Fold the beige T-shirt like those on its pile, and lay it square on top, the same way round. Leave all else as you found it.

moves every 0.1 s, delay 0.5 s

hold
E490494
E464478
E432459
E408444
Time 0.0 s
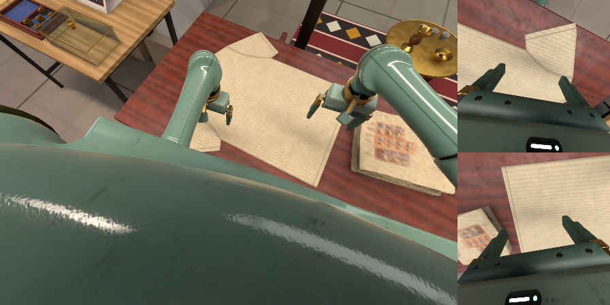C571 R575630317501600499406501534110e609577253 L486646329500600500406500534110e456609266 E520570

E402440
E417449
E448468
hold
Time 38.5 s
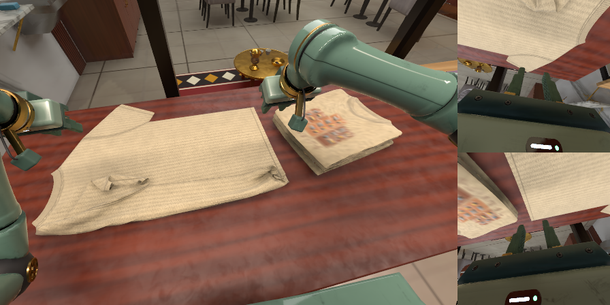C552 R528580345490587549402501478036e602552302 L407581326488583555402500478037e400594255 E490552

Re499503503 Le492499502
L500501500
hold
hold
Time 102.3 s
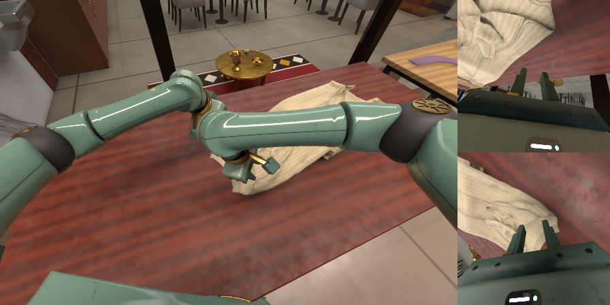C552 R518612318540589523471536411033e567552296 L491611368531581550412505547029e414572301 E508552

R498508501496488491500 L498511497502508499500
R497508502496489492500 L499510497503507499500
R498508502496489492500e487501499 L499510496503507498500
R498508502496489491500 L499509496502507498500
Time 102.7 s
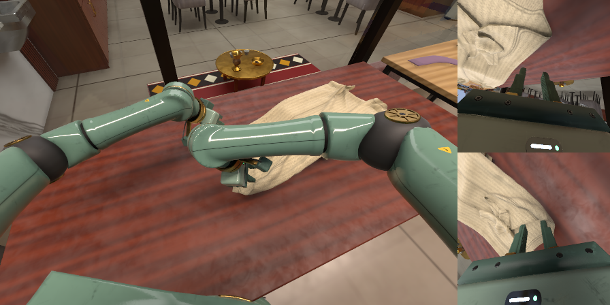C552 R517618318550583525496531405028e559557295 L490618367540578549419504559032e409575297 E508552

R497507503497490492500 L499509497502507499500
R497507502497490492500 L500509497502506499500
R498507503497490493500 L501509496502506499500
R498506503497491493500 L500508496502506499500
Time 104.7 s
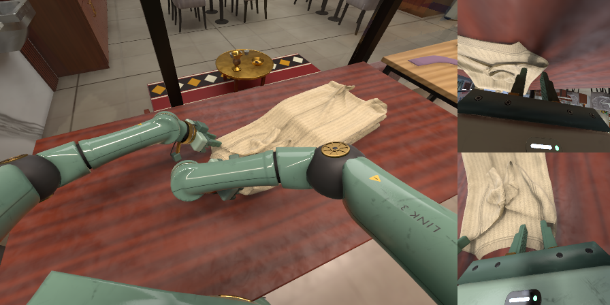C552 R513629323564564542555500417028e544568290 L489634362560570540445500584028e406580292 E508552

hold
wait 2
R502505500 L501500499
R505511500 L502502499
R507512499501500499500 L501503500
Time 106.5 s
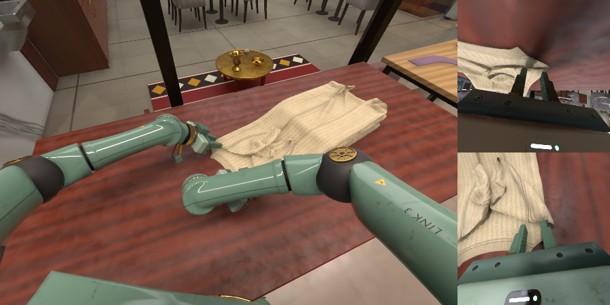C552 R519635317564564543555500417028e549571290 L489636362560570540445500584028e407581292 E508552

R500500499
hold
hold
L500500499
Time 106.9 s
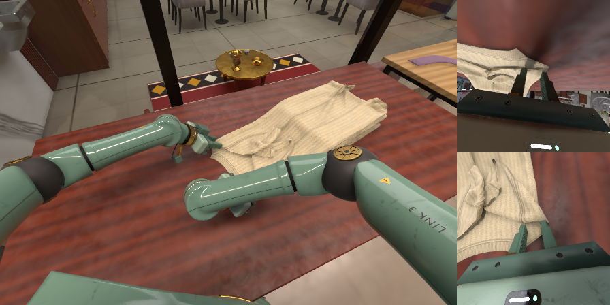C552 R521635315564564543555500417028e551571290 L489636362560570540445500584028e407581291 E508552

R500502500 L500503499
R501505501 L500506499
R501505502 L501507499
R501504501 L501507499
R501504500
L500505499499501500500
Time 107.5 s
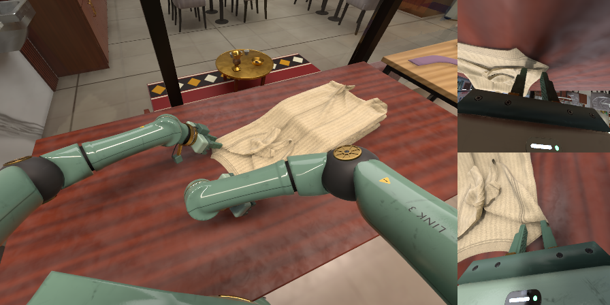C552 R521635315564564543555500417028e551571290 L489636362560570540445500584028e407582291 E508552

R501503500
R501502500
L500504499
R501502501499500501495 L500504499499500501496
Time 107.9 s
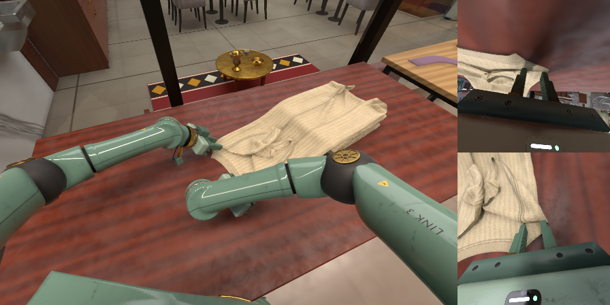C552 R521637316565563543555500417028e551572290 L490638362560569540445499584028e408583292 E508552

R500502501 L501503498
R500502501500500500496 L502503497498500500495
R500502501 L502504497
R499502501499500500495 L502504497499500500495
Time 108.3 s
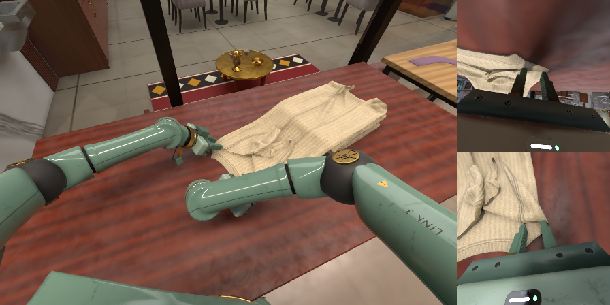C552 R521637316565563543555500417028e551572290 L490638362561569540446499584028e407583292 E508552

R499502502 L502503496
R499502502499500501496 L501503496499500501495
R499502502500500501500 L501504496
R499501501500500501497 L502504496499501500497
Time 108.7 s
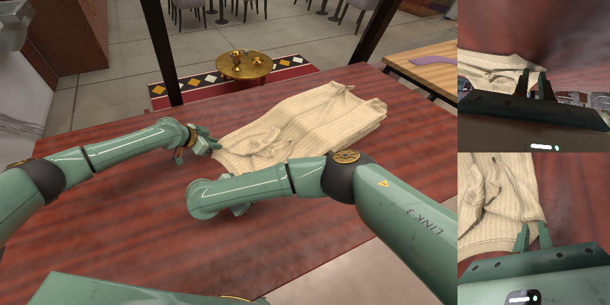C552 R521637316565563543555501417019e551572289 L490638362561569540446500584020e407583291 E508552

R499502501
R499502502500500500495 L501504497499500501495
hold
hold
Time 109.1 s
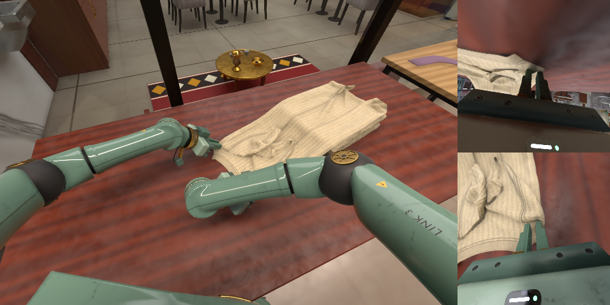C552 R520637317564563543555500417010e550573289 L490638361560569540445499584010e407583291 E508552

R501501500
hold
R501502500
L500503498
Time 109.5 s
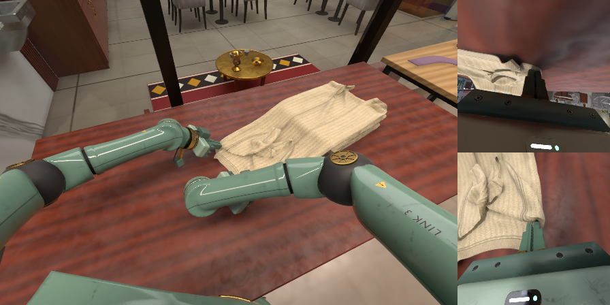C552 R520637318565563543555500417002e549573289 L491638360561569540445499584002e407583291 E508552

hold
hold
R501499500498500502500 L501500499
R501496500498500503500 L501498499498501502500
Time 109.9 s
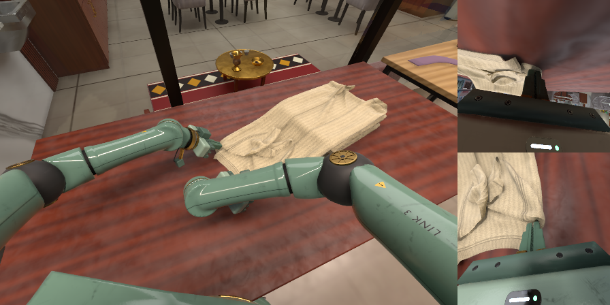C552 R520637318565563543555501417002e550573289 L491638360561569540445499584002e407583291 E508552

R501494501498500502500 L501495500498501502500
R502493500499500502500 L502492501498500502500
R502491500499500502500 L502490501498500502500
R503490501498500502500 L503491501499500503500
R503490502498500503500 L503491501499500503500
R504490502498500503500 L504489502498500503500
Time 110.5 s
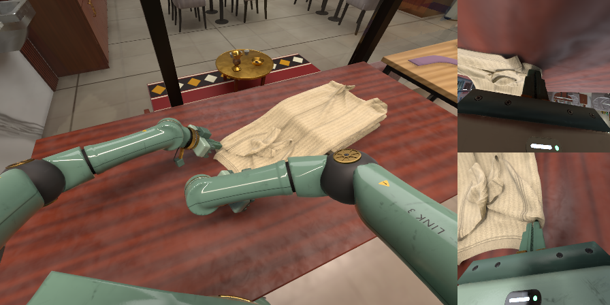C552 R520636318563566542555500417002e552571290 L491637359560571538446500584002e407582291 E508552

R505489502498500503500 L504488502498500503500
R505488503498501504500 L505488502498500503500
R505488503497501504500 L506488502497500503500
R506488503497500504500 L506488503497500504500
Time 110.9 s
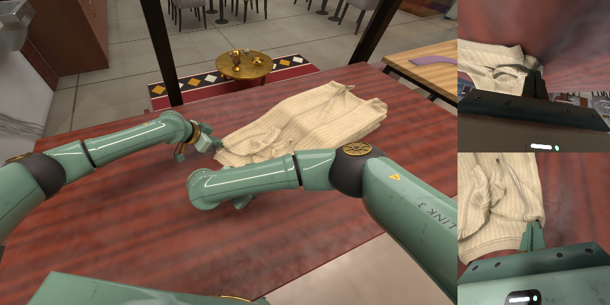C552 R521632318560569540556500417002e556568291 L492633360557573537446500584002e408580294 E508552

L503492502
R501497500
L500499500
hold
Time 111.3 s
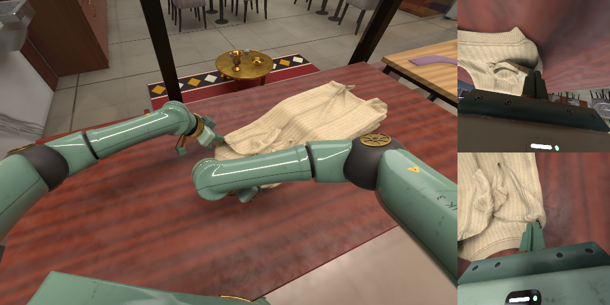C552 R523627320557573538555501416002e561564293 L494628361554577534446500584002e411576297 E508552

hold
hold
R504494501499500502500 L501493505500500502500
R507488503498500505500 L503487510500500504500
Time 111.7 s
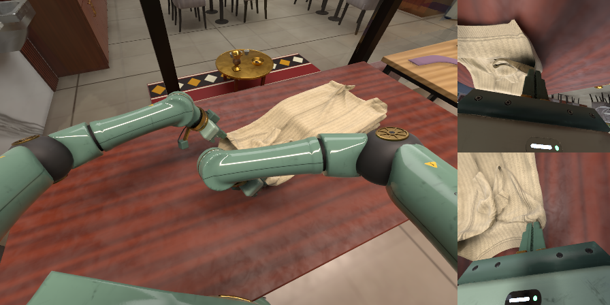C552 R524624320554576536555500417002e563563293 L495626362551579533446500584002e412575299 E508552

R510485505498500506500 L504484511499501505500
R510485505498500505500 L504484511499500506500
R508485505498500506500e519497498 L504485510499500506500
R508485504498500506500e519498497 L505485509499500505500
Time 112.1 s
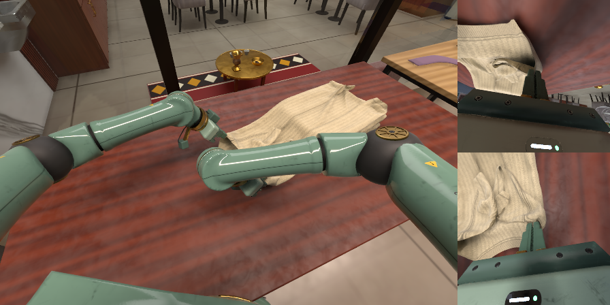C552 R524624320554576536555500417002e563563293 L495626362551579533446500584002e412575299 E508552

R510485505499500506500 L507485509498500505500
R510485505499500506500 L508485509499500506500
R510486505499500505500 L507485509499499506500
R510486505499500505500 L507485509499499506500
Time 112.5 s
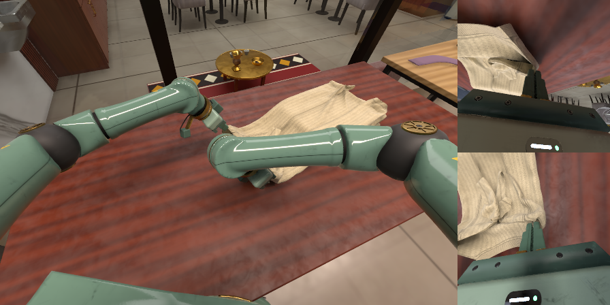C552 R528618323547581534555502417002e573560293 L497619368545584532446497584002e419569304 E508552

R509486506499500506500 L508485508500500506500
R510486506499500506500 L509485507500500506500
R509486505499499506500 L508486507500499506500
R508487505499499506500 L508486506500499505500
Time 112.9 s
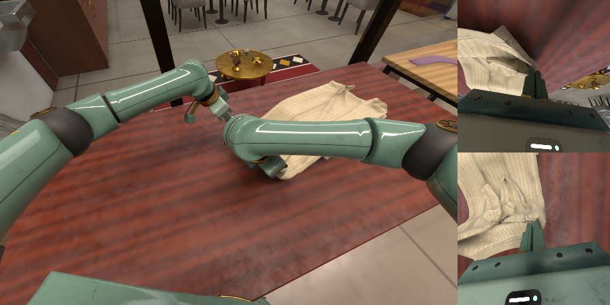C552 R533611325539586532555506417002e582558292 L500612372538588530446494584002e427563308 E508552

R508488505499500506500 L508487505500500505500
R508488504499500506500 L508488504499500505500
R507489504499499506500 L507488504499499505500
R506490504499499505500 L506489503500499505500
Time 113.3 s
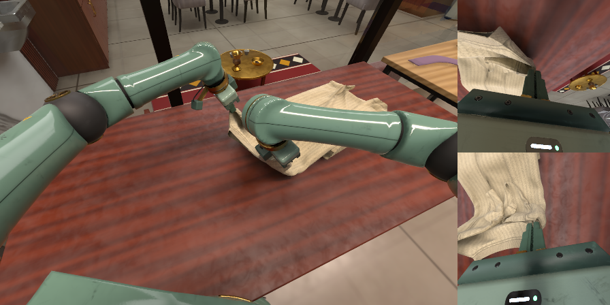C552 R537605328532590531555509417002e589557289 L503606376530591529446491584002e436557311 E508552

R504494502500500503500 L504493502
hold
hold
hold
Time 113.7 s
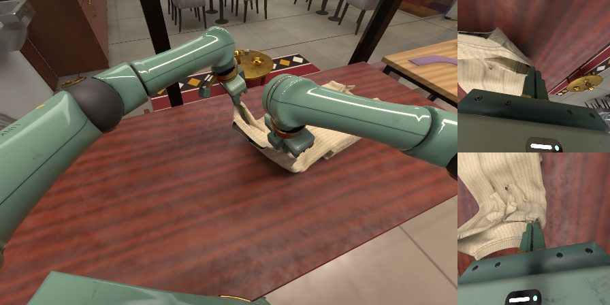C552 R541600330523593529554513417002e595556287 L507601378523593528447488584002e445552312 E508552

hold
hold
hold
hold
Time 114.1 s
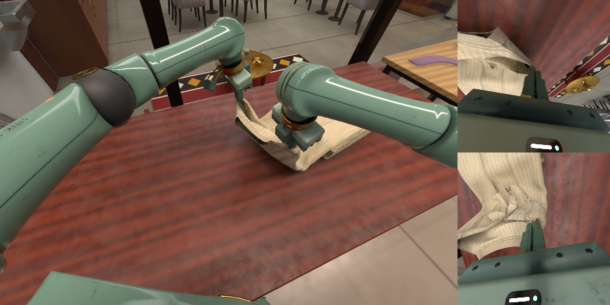C552 R542598331519594529554514417002e596556286 L508599379519594528447486583002e448550312 E508552

hold
R499499499
R498499499 L499499499
R497499499 L497499498 B501498500
R497500498 L496500498 B502497500
R497500498 L497500498 B502496500
R494499497 L495499498 B503495500
R493499496 L493499497 B504494500
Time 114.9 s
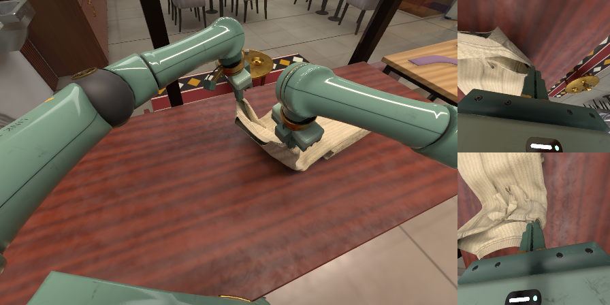C552 R542598331519594529554514417002e596556286 L508599379519594528447486583002e448550312 E508552

R492499497e495503502 L492500496 B504493500
R492499497 L491500496 B504492500
R491499496500500501500 L491499496 B505491500
R490500495 L490499495 B505490500
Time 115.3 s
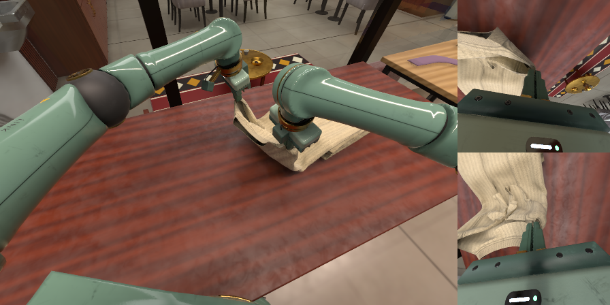C552 R540598330519594529554514417002e595555287 L506599378519594528446486583002e445551312 E508552

R489500495 L489500495 B506489500
R488499495 L487500495 B506489500
R487499495 L488499495 B506488500
R486499494 L487499494 B507487500
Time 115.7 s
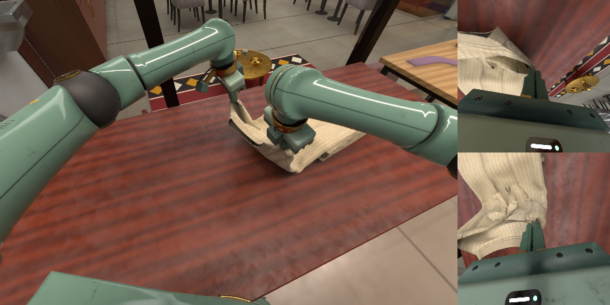C552 R536598329519594529554515417002e593556288 L503599377519594528446486583002e440551312 E508552

R486499493 L486499494 B508487500
R486500494 L486500494 B508487500
R485500494 L485500494 B507486500
R485499494 L485499493 B507486500
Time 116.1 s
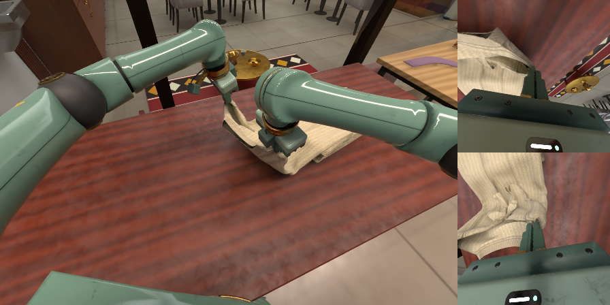C552 R531598327519594529554515417002e589555290 L497599374519594528446486583002e434552312 E508552

R485499493 L485499493e483497497 B508486500
R485500493 L484500494 B508485500
R485500494 L485500494 B508485500
R484499493 L485499493 B508485500
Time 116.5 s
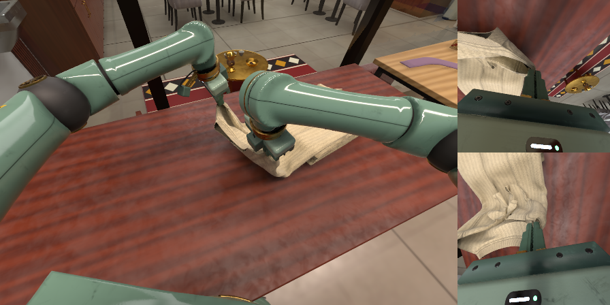C552 R525598324519594529554515417002e584553292 L491599372519594528446486583002e426553310 E508552

R484499493 L484499493 B508485500
R485499493 L484500494 B508486500
R485499494e486501502 L485500494 B508486500
R485499494 L486499494 B508486500
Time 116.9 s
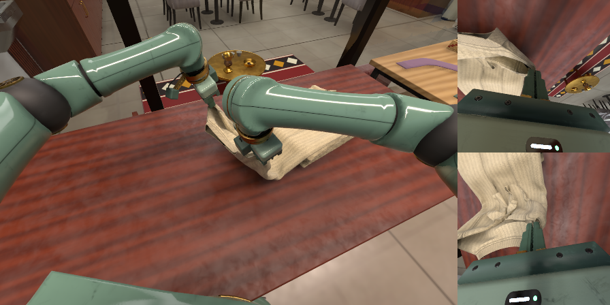C552 R518598321519594529554515417002e578552294 L484599369519594528446486583002e418552309 E508552

R486500494 L486499494 B508486500
R487500494 L486499494 B507487500
R487499494 L487499494 B507488500
R487499494 L487499494 B507488500
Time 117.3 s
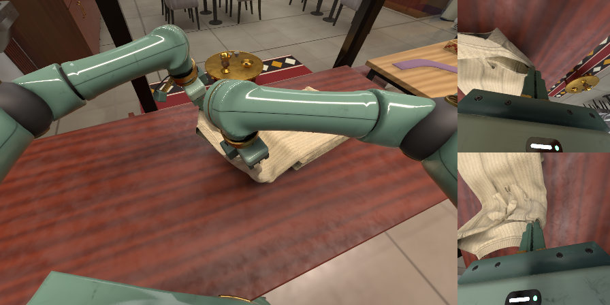C552 R511598319519594529554515417002e572551295 L477599367519594528447486583002e411553306 E508552

R488499495 L488500495 B506488500
R489499495 L490500495 B506489500
R490499495 L490499495 B505491500
R490500496 L490499496 B505491500
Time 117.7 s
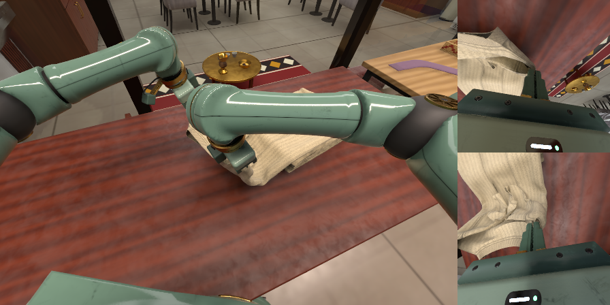C552 R505598316518594529554515417002e566550296 L471599364519594528446486583002e405553304 E508552

R491500496 L491499496 B505492500
R493499497 L494499497 B504493500
R494499497 L493500498 B503494500
R494499497 L494499497 B503495500
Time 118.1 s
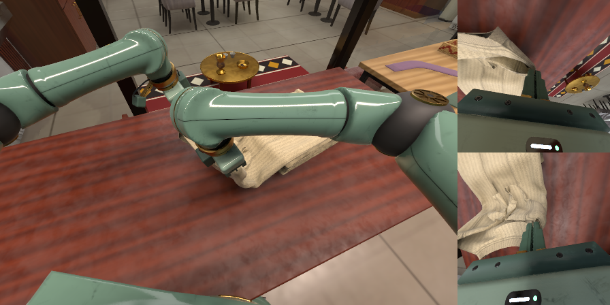C552 R500598314518594529554515417002e561549296 L466599362519594528447486583002e401553301 E508552

R495500497 L496499497 B502496500
R497500498 L497500499 B502497500
L498499499 B501498500
R499499500
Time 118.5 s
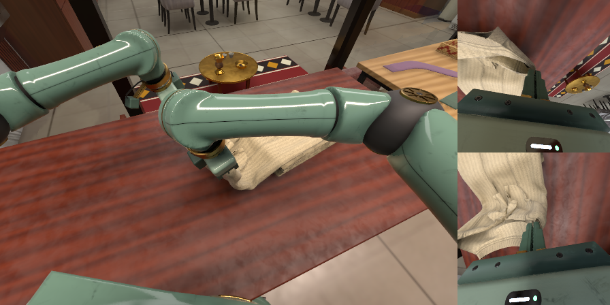C552 R497598313518594529554515417002e558548296 L463599361519594528446486583002e398553300 E508552

L499499499
hold
hold
hold
